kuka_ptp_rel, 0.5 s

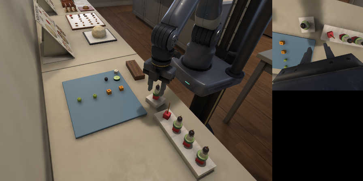R joints -22 28 104 0 48 -6, 406 144 149, 0 0 -100, -47 88 0, 42. Torso joints 530. Base. Camera 714 554 590, -35 -66 -66, -90 43 5

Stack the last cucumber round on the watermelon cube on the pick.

PTP_REL {A1 13.61, A2 1.43, A3 0.05, A4 0.24, A5 -1.57, A6 -13.82}
GRIP(45.8)
